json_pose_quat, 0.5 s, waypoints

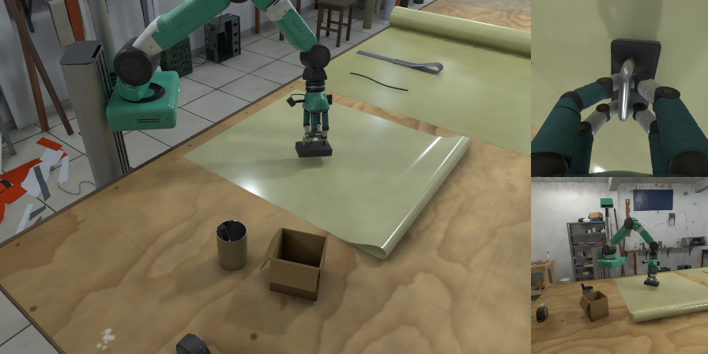R 597 -157 87, 2 -31 -95, -13 94 -31, 0, tips 18 -1 144, 18 8 148, -18 7 148, -18 -2 145. Camera 298 -1273 798, 10 79 -60, 99 -12 1
{"arm": {"position": [0.597, -0.157, 0.087], "rotation": [0.002, -0.064, 0.985, -0.157], "gripper": 0.000, "thumb": [0.018, -0.001, 0.144], "index": [0.018, 0.008, 0.148], "middle": [-0.018, 0.007, 0.148], "ring": [-0.018, -0.002, 0.145]}}

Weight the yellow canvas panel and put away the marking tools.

{"arm": {"position": [0.677, -0.128, 0.065], "rotation": [0.038, -0.255, 0.954, -0.151], "thumb": [0.018, 0.018, 0.132], "index": [0.018, -0.030, 0.121], "middle": [-0.018, -0.030, 0.123], "ring": [-0.018, 0.029, 0.123]}}
